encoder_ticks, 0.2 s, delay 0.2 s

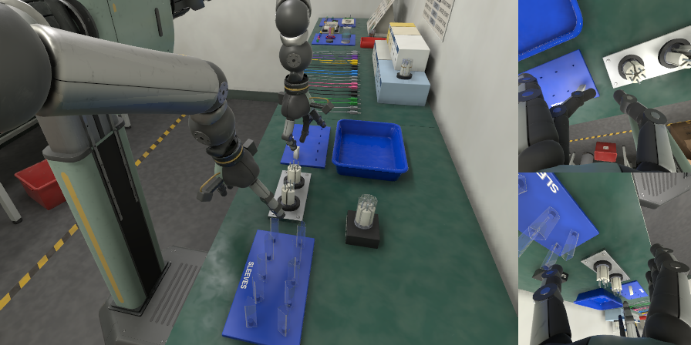R joints 108 52 -125 137 -47 -13 15, 398 -133 104, 17 33 -93, -89 46 0, 126, tips 0 -75 145, 23 74 147, 0 74 147, -23 74 147. L joints 108 24 -117 115 -69 4 -115, 462 113 113, 5 5 -100, -40 -91 -7, 26, tips 0 23 145, 23 -98 133, 0 -21 146, -23 -103 129. Torso joints 730. Base. Camera 560 -671 568, -21 79 -58, 97 24 -3
3282,2637,627,3611,1518,1900,2216,126,0,-75,145,23,74,147,0,74,147,-23,74,147,3278,2323,721,3362,1263,2090,736,26,0,23,145,23,-98,133,0,-21,146,-23,-103,129,730,0,0,2048

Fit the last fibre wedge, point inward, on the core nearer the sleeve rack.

3282,2637,627,3612,1518,1899,2216,126,0,-75,145,23,74,147,0,74,147,-23,74,147,3268,2357,731,3368,1243,2094,889,26,0,23,145,23,-102,130,0,-21,146,-23,-104,129,730,0,0,2048
